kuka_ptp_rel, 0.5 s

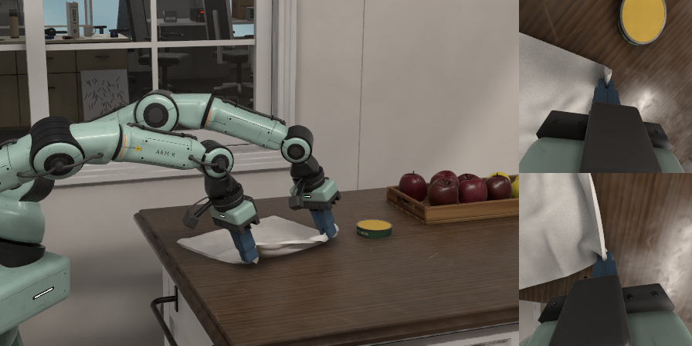R joints -38 69 11 50 -27 54 -12, 469 277 34, 20 30 -93, 89 -44 4, 3. L joints 13 47 -18 51 -18 52 62, 554 500 30, 21 32 -92, 97 -21 15, 5. Torso joints 340. Camera 1193 -1157 617, -43 87 -25, 90 44 1

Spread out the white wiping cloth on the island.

R: PTP_REL {A1 0.63, A2 0.90, A3 0.24, A4 -1.78, A5 0.31, A6 0.83, A7 -1.30}
R: GRIP(25.1)
L: PTP_REL {A1 -0.21, A2 1.96, A3 -0.24, A4 -3.44, A5 -0.07, A6 2.02, A7 0.31}
L: GRIP(24.9)
